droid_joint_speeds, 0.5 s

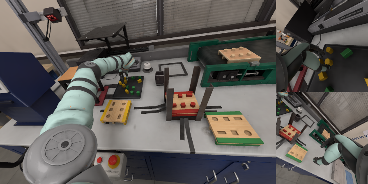R joints 118 53 -46 93 131 -120 81, 493 -56 422, 0 0 -100, 86 50 0, 26, tips 13 13 104, 13 66 105, 5 36 62. L joints 80 79 -90 51 -131 82 -110, 538 676 47, 0 0 -100, 7 -100 0, 34, tips 13 -16 105, 20 -63 105, 6 -63 106. Torso joints 175. Base. Head 46 33. Camera 169 65 498, 46 60 -65, 70 -70 -15

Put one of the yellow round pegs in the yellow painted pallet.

[0.00, 0.00, 0.00, 0.00, 0.00, 0.00, 0.00, 0.67, 0.000, 0.000, 0.000, 0.000, 0.000, 0.000, 0.000, 0.000, 0.000, -0.08, -0.05, 0.02, -0.06, 0.03, -0.08, 0.04, 0.76, 0.000, -0.015, 0.000, 0.000, 0.018, 0.000, 0.000, 0.018, 0.000, 0.000, 0.000, 0.000, 0.000, 0.00, 0.00]
